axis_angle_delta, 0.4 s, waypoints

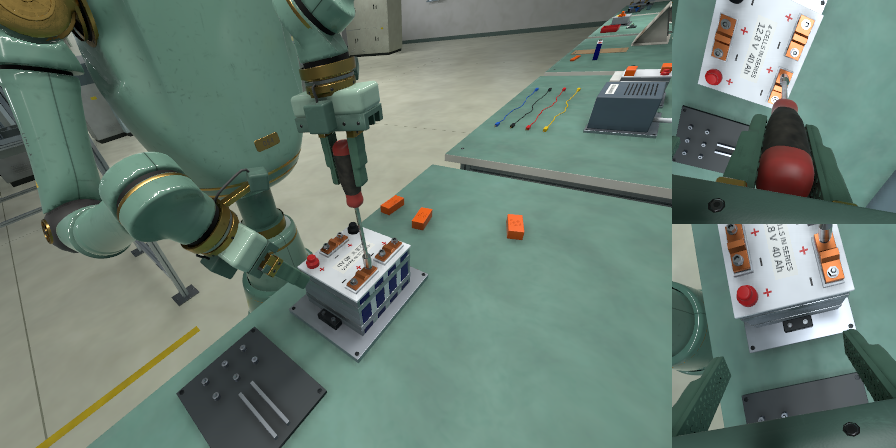R 346 -170 200, 1 50 -86, 100 -1 0, 94. L 402 -42 309, 8 0 -100, 99 15 8, 29. Base. Camera 680 -335 504, -61 55 -57, 73 66 -15

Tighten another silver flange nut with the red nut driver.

right position: -0.1 0.0 -0.1; rotation: 0.70 -0.39 0.60 0.7
left position: -0.3 0.0 -0.2; rotation: 0.08 0.00 -1.00 48.6; gripper: 2.0
base: 0.0 0.0 0.0
